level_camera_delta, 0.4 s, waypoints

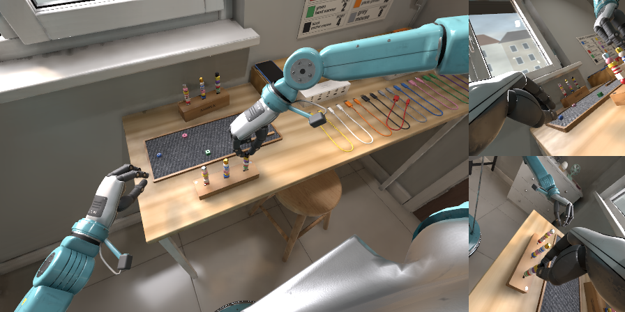R 30 427 332, 1 100 1, -97 1 -26, 0, tips 15 37 124, 16 59 125, 7 45 62. L -224 472 282, 32 59 74, 0 79 -62, 2, tips 15 -38 124, 21 -55 125, 4 -56 125. Base. Camera 527, 0 80 60, 100 0 0

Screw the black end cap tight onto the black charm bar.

R499500500500536500499t501507498i501493498m500499501 L500500500500500500499t500500500i500500500m500500500 B500500500
